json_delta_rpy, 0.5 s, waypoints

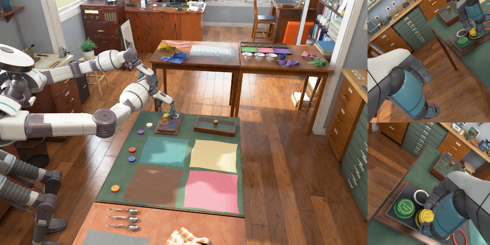R 914 189 856, -1 0 -100, 94 -33 -1, 30, tips 22 30 153, 30 81 155, 6 80 154. L 820 470 924, 0 1 -100, -94 33 0, 54, tips 22 -21 154, 30 -95 155, 6 -96 154. Base. Camera 741 -1430 1849, 15 82 -55, 98 -18 0

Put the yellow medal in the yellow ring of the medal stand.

{"right": {"position": {"x": 0.9, "y": -2.1, "z": -5.8}, "rotation": {"roll": 0.8, "pitch": -0.3, "yaw": -0.1}, "grip": 0.13, "thumb": {"thumb_x": 1.0, "thumb_y": 11.6, "thumb_z": -2.2}, "index": {"index_x": -0.4, "index_y": -8.9, "index_z": -2.2}, "middle": {"middle_x": 0.3, "middle_y": -2.1, "middle_z": -0.7}}, "left": {"position": {"x": 0.2, "y": 0.1, "z": 0.0}, "rotation": {"roll": -0.6, "pitch": -0.1, "yaw": 0.2}, "thumb": {"thumb_x": 0.1, "thumb_y": -0.1, "thumb_z": 0.0}, "index": {"index_x": 0.0, "index_y": 0.1, "index_z": 0.0}, "middle": {"middle_x": 0.0, "middle_y": 0.4, "middle_z": 0.0}}}
